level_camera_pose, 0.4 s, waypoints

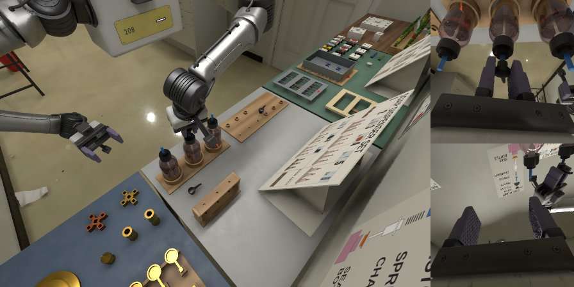R -344 457 363, 85 -1 -53, 53 0 85, 74. L -95 421 397, -14 96 26, -89 0 -46, 22. Base. Camera 608, -3 78 63, 100 3 0
R414614341585499447553500585074 L476605349486596526411500454022 B500500500

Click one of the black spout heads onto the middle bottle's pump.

L476605350486596526411500454000
